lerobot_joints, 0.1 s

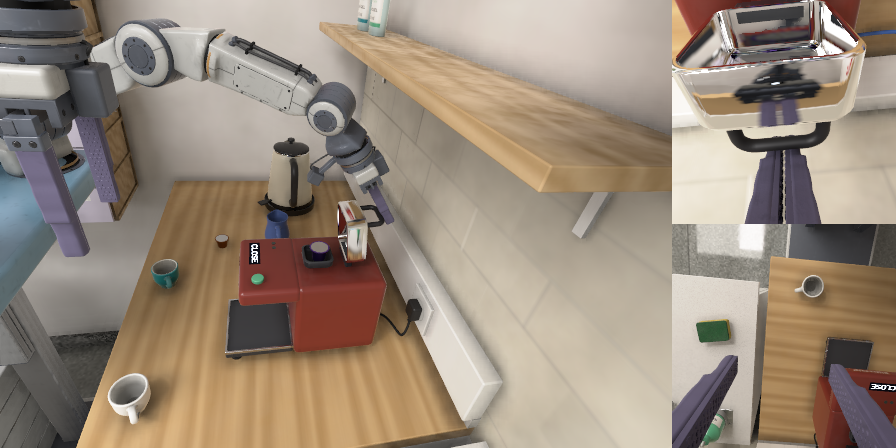R joints 17 -8 111 0 78 -17, 548 -266 464, 0 0 -100, 0 100 0, 80. L joints -22 57 48 -17 45 31, 954 -39 303, 54 0 -84, 0 100 0, 2. Torso joints 905. Camera 701 -587 666, 22 80 -55, 98 -20 10
{"right_j1.pos": 16.8, "right_j2.pos": -8.3, "right_j3.pos": 110.7, "right_j4.pos": 0.0, "right_j5.pos": 77.6, "right_j6.pos": -16.8, "right_grip.pos": 100, "left_j1.pos": -22.4, "left_j2.pos": 57.3, "left_j3.pos": 48.5, "left_j4.pos": -17.1, "left_j5.pos": 44.5, "left_j6.pos": 31.3, "left_grip.pos": 2, "t1.pos": 905.1}

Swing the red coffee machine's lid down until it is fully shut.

{"right_j1.pos": 16.8, "right_j2.pos": -8.3, "right_j3.pos": 110.7, "right_j4.pos": 0.0, "right_j5.pos": 77.6, "right_j6.pos": -16.8, "right_grip.pos": 100, "left_j1.pos": -24.0, "left_j2.pos": 47.1, "left_j3.pos": 63.4, "left_j4.pos": -15.6, "left_j5.pos": 44.8, "left_j6.pos": 32.5, "left_grip.pos": 7, "t1.pos": 904.9}
